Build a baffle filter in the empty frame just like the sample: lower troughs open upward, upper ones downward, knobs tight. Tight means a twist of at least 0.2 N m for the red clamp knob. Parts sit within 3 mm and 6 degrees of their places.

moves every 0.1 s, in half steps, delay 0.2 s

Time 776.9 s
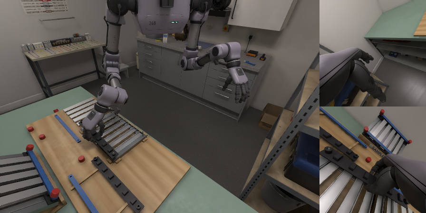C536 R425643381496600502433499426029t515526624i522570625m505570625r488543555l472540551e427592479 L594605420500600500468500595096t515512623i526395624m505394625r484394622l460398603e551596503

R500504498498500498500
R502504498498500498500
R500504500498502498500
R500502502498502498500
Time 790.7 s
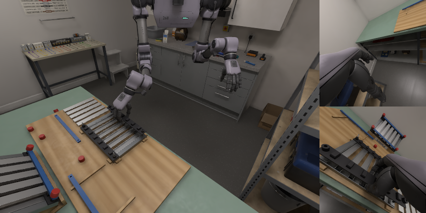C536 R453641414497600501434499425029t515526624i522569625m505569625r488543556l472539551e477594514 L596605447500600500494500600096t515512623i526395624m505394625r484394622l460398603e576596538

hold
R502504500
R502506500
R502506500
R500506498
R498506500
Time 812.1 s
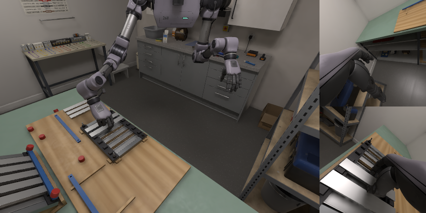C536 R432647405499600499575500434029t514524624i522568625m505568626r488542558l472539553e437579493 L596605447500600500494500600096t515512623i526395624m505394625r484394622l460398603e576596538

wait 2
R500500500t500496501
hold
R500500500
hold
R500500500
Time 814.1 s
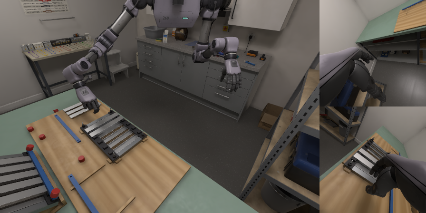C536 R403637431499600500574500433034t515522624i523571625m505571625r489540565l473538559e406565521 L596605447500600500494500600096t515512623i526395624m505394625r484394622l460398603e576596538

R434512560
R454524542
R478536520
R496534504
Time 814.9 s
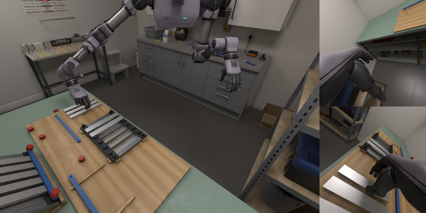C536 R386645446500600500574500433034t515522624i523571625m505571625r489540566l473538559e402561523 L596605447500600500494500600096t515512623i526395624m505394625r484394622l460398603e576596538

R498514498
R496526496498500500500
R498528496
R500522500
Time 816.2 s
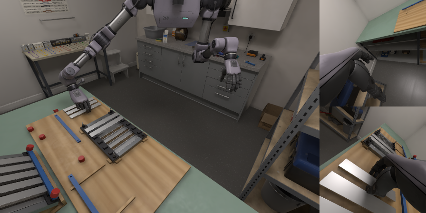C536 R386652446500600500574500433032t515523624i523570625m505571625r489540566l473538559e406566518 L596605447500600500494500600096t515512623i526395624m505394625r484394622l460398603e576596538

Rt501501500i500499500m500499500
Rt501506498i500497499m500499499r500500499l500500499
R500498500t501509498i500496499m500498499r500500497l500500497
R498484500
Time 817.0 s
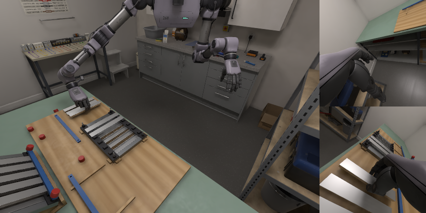C536 R386645446500600500574500433026t515526624i522567626m505568625r489540562l473538556e402561523 L596605447500600500494500600096t515512623i526395624m505394625r484394622l460398603e576596538

R550454458
R568480443m500497499r500501498l500501498
R574494435
R575498433
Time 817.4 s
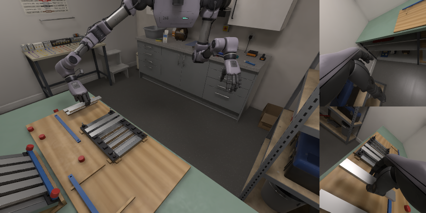C536 R395635438500600500574500433026t515526624i522567626m505567625r488541559l473538554e401560524 L596605447500600500494500600096t515512623i526395624m505394625r484394622l460398603e576596538

R575500433r500501499l500501499
R573500433
R575500431
R575500433
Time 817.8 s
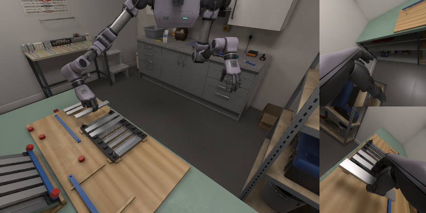C536 R409635425500600500574500433026t515526624i522567626m505567625r488542558l472539552e409569517 L596605447500600500494500600096t515512623i526395624m505394625r484394622l460398603e576596538

R574500435
R574500435
R575500433502500500500
R566504442
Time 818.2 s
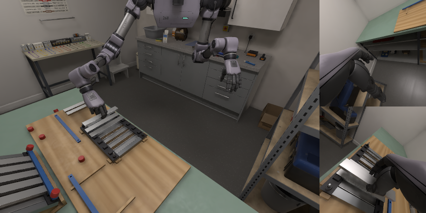C536 R428635409501600500574500433026t515526624i522567626m505567625r488542557l472540552e429578500 L596605447500600500494500600096t515512623i526395624m505394625r484394622l460398603e576596538

R558508448
R536522468
R516532488
R502524500
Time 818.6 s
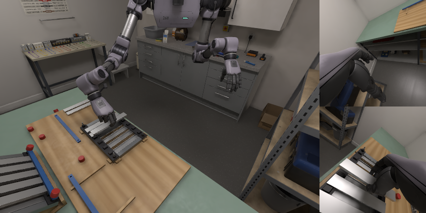C536 R439636398501600501574500433026t515526624i522567626m505567625r488542557l472540552e439578490 L596605447500600500494500600096t515512623i526395624m505394625r484394622l460398603e576596538

R500510500
hold
R500502500
hold
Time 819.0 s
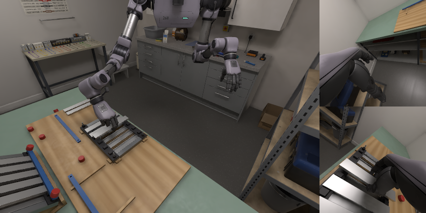C536 R440640398501600501574500433026t515526624i522567626m505567625r488542557l472540552e442577487 L596605447500600500494500600096t515512623i526395624m505394625r484394622l460398603e576596538

hold
hold
R498510500498500500500
R498520500
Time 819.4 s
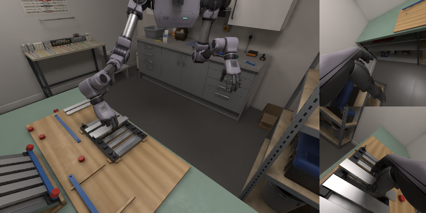C536 R440641398500600501574500433026t515526624i522567626m505567625r488542557l472540552e442578487 L596605447500600500494500600096t515512623i526395624m505394625r484394622l460398603e576596538

R500520500
R500516498
R500514500
R500512500
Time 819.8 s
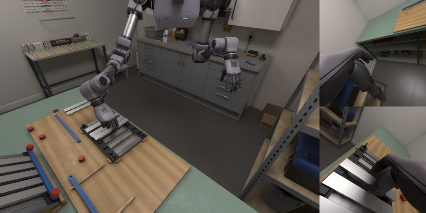C536 R440645398501600500574500433026t515526624i522567626m505567625r488542557l472540552e443577486 L596605447500600500494500600096t515512623i526395624m505394625r484394622l460398603e576596538

hold
R500502500
hold
hold
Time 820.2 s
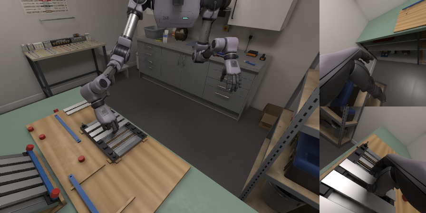C536 R440647398500600500574500433026t515526624i522567626m505568625r488542557l472540552e443577486 L596605447500600500494500600096t515512623i526395624m505394625r484394622l460398603e576596538

Rt500504499i500498499m500498499
Rt501500500i500500501m500499500
Rt500499500i500501500m500501500
hold
Rt500499500i500501500m500501500
Rt500498500i500501500m500501500
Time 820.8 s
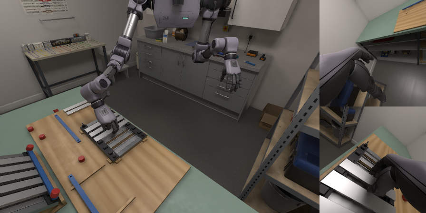C536 R440647398500600500574500433029t515525625i522569626m505569625r488542557l472540552e443577486 L596605447500600500494500600096t515512623i526395624m505394625r484394622l460398603e576596538

Rt500497500i500502500m500503500
R500500500t500496500m500502500
Rt500496500m500501500
Rt500496500
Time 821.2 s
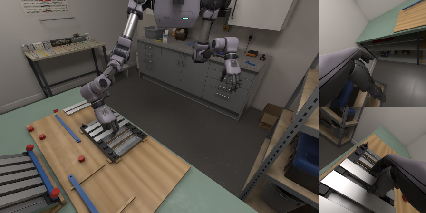C536 R440647398501600500574500433032t515524624i523571626m505571625r488542557l472540552e443577486 L596605447500600500494500600096t515512623i526395624m505394625r484394622l460398603e576596538

R500500500t500496500
hold
Rt500496501
R500500500
hold
R500502500
R500492500t499497500
R500472500
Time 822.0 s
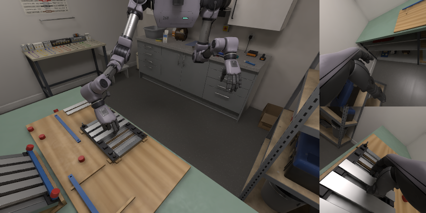C536 R440646397500600500574500433034t515522625i523571626m505571625r488542557l472540552e444577485 L596605447500600500494500600096t515512623i526395624m505394625r484394622l460398603e576596538

R490460510
R472458524t500501500i500501500r500499502l500499501
R450470544t501502500r500499505l500499504
R432486561t501503500r500499505l500499505
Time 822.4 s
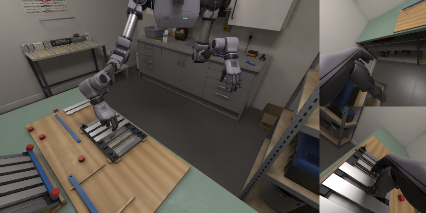C536 R439640399500600500574500433037t514520625i523571626m505571625r488542557l472540552e442578488 L596605447500600500494500600096t515512623i526395624m505394625r484394622l460398603e576596538

R425496569i500499500r500499505l500499505
R423500571r500499504
R423502571l500500502
R419502573l500500501
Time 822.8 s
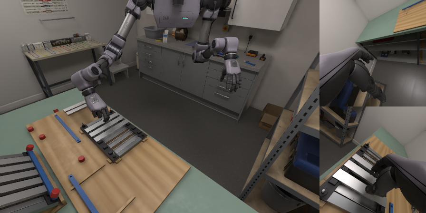C536 R424637412500600500574500433034t515522625i523571626m505571625r489540564l473538558e428578501 L596605447500600500494500600096t515512623i526395624m505394625r484394622l460398603e576596538

R419500573
R423500571
R421500571
R421500573
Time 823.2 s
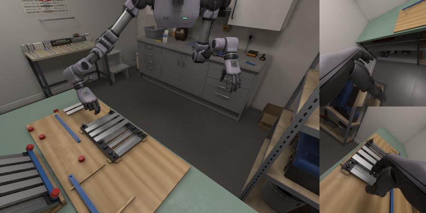C536 R407637427500600500574500433034t515523625i523571626m505571625r489540566l473538559e412571515 L596605447500600500494500600096t515512623i526395624m505394625r484394622l460398603e576596538

R423500569
R421500571
R427504567502500500500
R434512560
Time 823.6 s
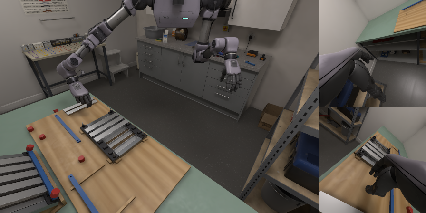C536 R388637445500600500574499433034t515523625i523571626m505571625r489540566l473538559e398556526 L596605447500600500494500600096t515512623i526395624m505394625r484394622l460398603e576596538

R454524542
R476536522
R494534506
R502520500
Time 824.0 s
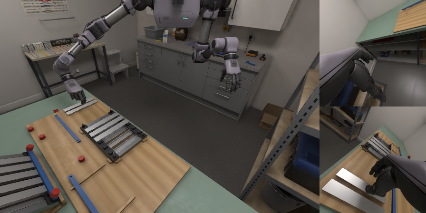C536 R378641454500600500574500433034t515523625i523571626m505571625r489540566l473538559e396553527 L596605447500600500494500600096t515512623i526395624m505394625r484394622l460398603e576596538

hold
hold
hold
R498514498
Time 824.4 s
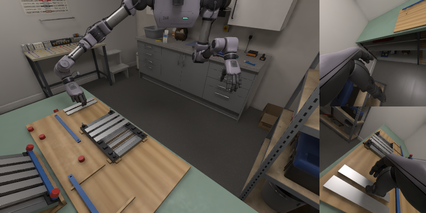C536 R378645454500600500574500433034t515523625i523571626m505571625r489540566l473538559e399557525 L596605447500600500494500600096t515512623i526395624m505394625r484394622l460398603e576596538

R496526496
R498528494498498500500
R500522498
R500518500
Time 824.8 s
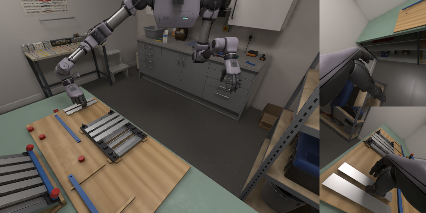C536 R377649454500600500575500434034t515523625i523571626m505571625r489540566l473538559e402561520 L596605447500600500494500600096t515512623i526395624m505394625r484394622l460398603e576596538

R500514500
hold
R500502500
hold
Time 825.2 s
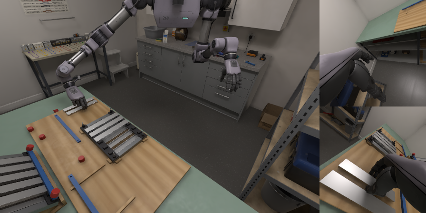C536 R377652454500600500575499434034t515523625i523571626m505571625r489540566l473538559e404563518 L596605447500600500494500600096t515512623i526395624m505394625r484394622l460398603e576596538

hold
Rt500502500i500496500m500498500
Rt500505500i499493500m500495500
Rt500505500i499493500m500495500
Rt500501500i500498499m500495500
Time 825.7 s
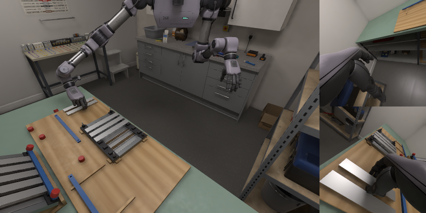C536 R377652454500600500575500434031t515524625i522569626m505570625r489540566l473538559e404563518 L596605447500600500494500600096t515512623i526395624m505394625r484394622l460398603e576596538

Rt500502500i500496499m500499500
Rt500508498i500494498m500498499r500500499
R500498498t501511498i499494499m500498499r500500497l500500497
R500482498m500497499
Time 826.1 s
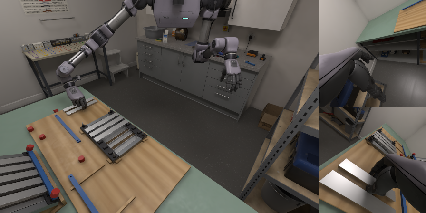C536 R377652454500600500575500434027t515524625i522566626m505567626r489540565l473538559e404563518 L596605447500600500494500600096t515512623i526395624m505394625r484394622l460398603e576596538

R500464500t501509498r500500497
R498446502r500500497l500500498
R498436500i499493498l500500498
R500438498500500500500r500501497l500500498
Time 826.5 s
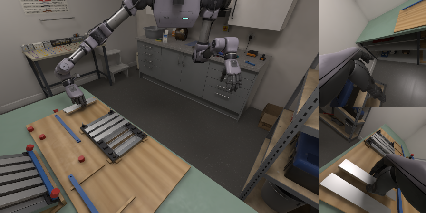C536 R377645454500600500575500434026t515525625i522566626m505567626r489540561l473538556e399558524 L596605447500600500494500600096t515512623i526395624m505394625r484394622l460398603e576596538

R502450500
R502474500t502509498i500494499r500501498l500501498
hold
R500500500
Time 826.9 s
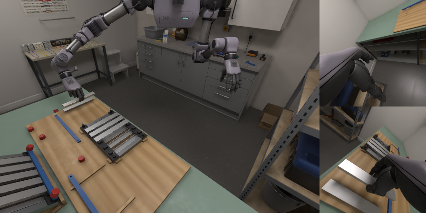C536 R377635454499600500575500434026t514525625i522565626m505566626r488541558l473538554e394549528 L596605447500600500494500600096t515512623i526395624m505394625r484394622l460398603e576596538

hold
B501500499
B509501490
B523502473
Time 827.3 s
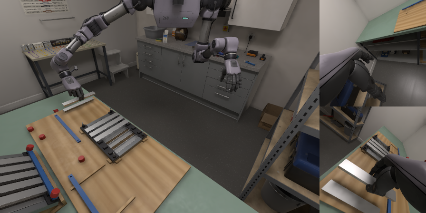C536 R377635454500600500575500434026t515525625i522566626m505566626r488541558l473539552e393548528 L596605447500600500494500600096t515512623i526395624m505394625r484394622l460398603e576596538

B538504456
B548504444
B552504439
B548504443
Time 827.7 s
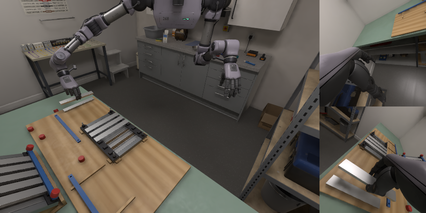C536 R371635457500600500568500427026t515525625i522566626m505566626r488541558l473539552e393548529 L588605430500600500504500600096t515512623i526395624m505394625r484394622l460398603e577596526

B538504454
B526503469
B510501488
hold
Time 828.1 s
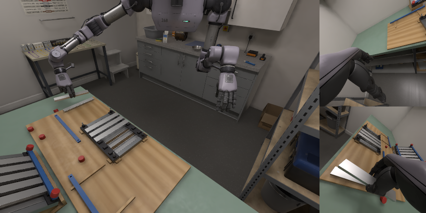C536 R360634462500600500555500417026t515525625i522566626m505566626r488541558l473539552e395548531 L571605400500600500520500598096t515512623i526395624m505394625r484394622l460398603e575596494

hold
hold
hold
hold
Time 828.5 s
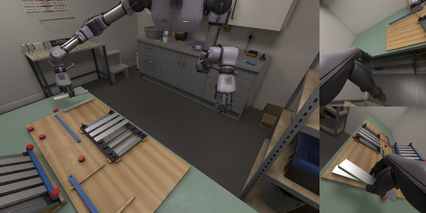C536 R360635463500600500555500417026t515525625i522566626m505566626r488541558l473539552e395548531 L570605400500600500520500598096t515512623i526395624m505394625r484394622l460398603e575596494

R504500498
R524500480500498500500
R546500462500496500500
R566500446500494500500
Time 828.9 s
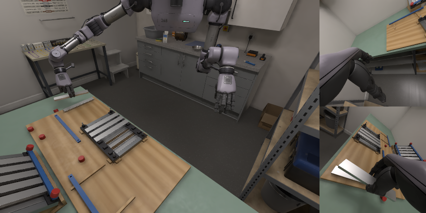C536 R361635463500600500555500417026t515525625i522566626m505566626r488541558l473539552e395548531 L570605400500600500520500598096t515512623i526395624m505394625r484394622l460398603e575596494

R578500435500494500500
R585500429500494500500
R587500427498494500500
R583498429498494500500
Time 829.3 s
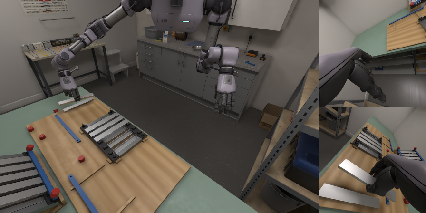C536 R378635448500600500559500420026t515525625i522566626m505566626r488541558l473539552e400556530 L570605400500600500520500598096t515512623i526395624m505394625r484394622l460398603e574596494

R585498429500492498500
R585500429500492498500
R585500429500494500500
R585500429500494500500
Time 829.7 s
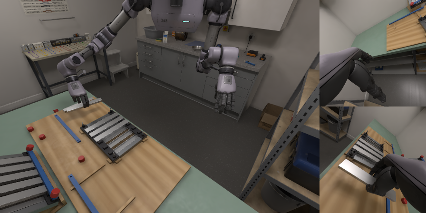C536 R397635433501600500564500423026t515525625i522566626m505566626r488541558l473539552e410571523 L570605400500600500520500598096t515512623i526395624m505394625r484394622l460398603e574596494

R585500429500492500500
R585498427500492500500
R583498429500494500500
R585500429500494500500
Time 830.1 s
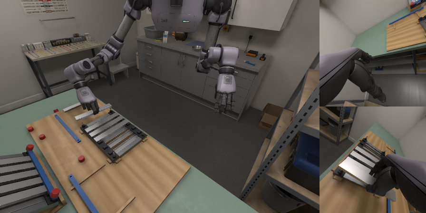C536 R413635419500600500567500426026t515525625i522566626m505566626r488541558l473539552e422581512 L570605400500600500520500598096t515512623i526395624m505394625r484394622l460398603e574596494

R583500431500494500500t500509498r500501499l500501500
R583500431500492500500
R583500429500492502500
R579502433500494502500
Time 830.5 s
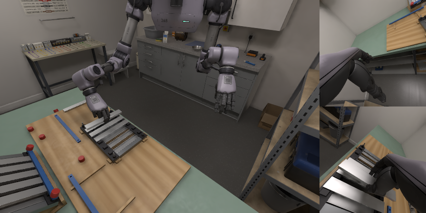C536 R431635404501600500570500429026t515525625i522566626m505567626r488542557l472539552e439588496 L570605400500600500520500598096t515512623i526395624m505394625r484394622l460398603e574596494

R568506443500494500500
R544522464
R518532486
R504528500
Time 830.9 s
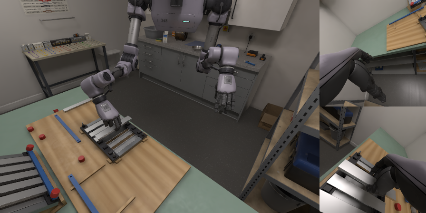C536 R447636391501600501574500433026t514525624i522566626m505567626r488542557l472540552e455587480 L570605400500600500520500598096t515512623i526395624m505394625r484394622l460398603e574596494

R500512500
hold
hold
hold
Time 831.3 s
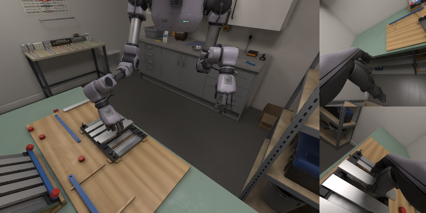C536 R448640390500600501574500433026t514525624i522566626m505567626r488542557l472540552e457586478 L570605400500600500520500598096t515512623i526395624m505394625r484394622l460398603e575596494

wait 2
R500512500498502498500t502509498m500497498
R500522500498504496500
R500522502500504496500
R500516500
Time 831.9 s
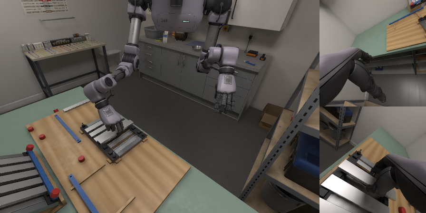C536 R449642390502600500573499432026t515525624i522566626m505567625r488542557l472540552e457586478 L570605400500600500520500598096t515512623i526395624m505394625r484394622l460398603e575596494

R500516500
R500512500
R500506500
R500502500
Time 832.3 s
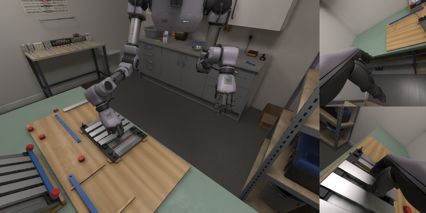C536 R449646390503600500572498431026t515525624i522566626m505567625r488542557l472540552e457586478 L570605400500600500520500598096t515512623i526395624m505394625r484394622l460398603e575596494

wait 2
Rt501504499i500497499m500498499
Rt500501500i500499500m500499500
Rt500499500i500501500m500501500
Ri500501500
Rt500499500i500501500m500502500
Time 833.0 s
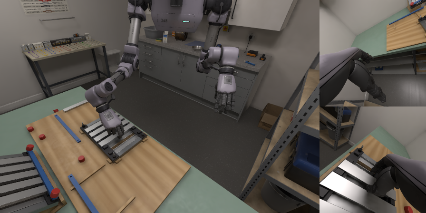C536 R449647390503600500572498431028t515524625i522567626m505567625r488542557l472540552e457586478 L570605400500600500520500598096t515512623i526395624m505394625r484394622l460398603e575596494

Ri500501500
Rt500496500i500503500m500503500
Rm500502500
Rt500495500m500501500
R500502500m500499500
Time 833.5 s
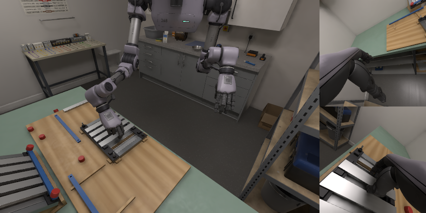C536 R449646390503600500572498431032t515523624i522569626m505570625r488542557l472540552e457586478 L570605400500600500520500598096t515512623i526395624m505394625r484394622l460398603e575596494

Rt500495500
hold
R500500502t500495500
R500500500
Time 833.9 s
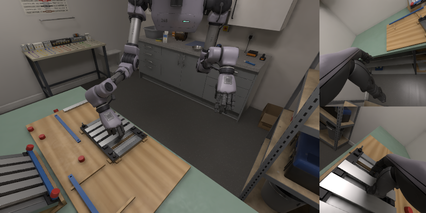C536 R449646389503600500572498431034t515521624i523570626m505570625r488542557l472540552e457586478 L570605400500600500520500598096t515512623i526395624m505394625r484394622l460398603e575596494

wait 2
R500490502
R500472502t500496501
R490460508
R472458522t500499501r500500501l500500501
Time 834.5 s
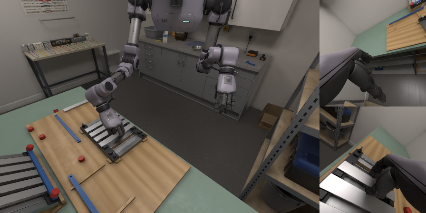C536 R449645389503600500572498431036t515519624i523570626m505570625r488542557l472540552e457586478 L570605400500600500520500598096t515512623i526395624m505394625r484394622l460398603e575596494

R452470542t500504500i500502499m500501500r500499505l500499504
R434486560500498500500t500505499r500498506l500498505
R425498569t500505499i500501499r500498506
R421500571r500499504l500499503
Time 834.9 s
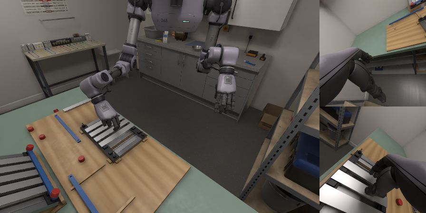C536 R440637398502600499573498431036t515520625i523572626m505570625r489541561l473538556e449588487 L570605400500600500520500598096t515512623i526395624m505394625r484394622l460398603e575596494

R421500569t500501500i500499500
R421502571
R423502571r500500501
R423500571502498502500
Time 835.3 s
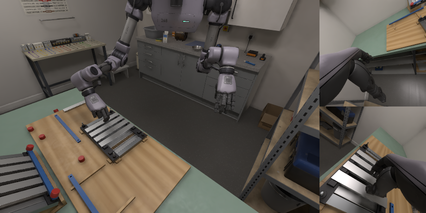C536 R424637412502600499573498432034t515522624i523571625m505571625r489540565l473537559e436587499 L570605400500600500520500598096t515512623i526395624m505394625r484394622l460398603e575596494

R423500571
R421500571
R421500571
R421500571
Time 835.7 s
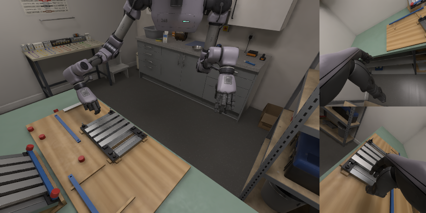C536 R408637427501600500574499432033t515522624i523571625m505571625r489540566l473537559e420580513 L570605400500600500520500598096t515512623i526395624m505394625r484394622l460398603e575596494

R421500571
R421502573
R423500569500498502500
R423500571
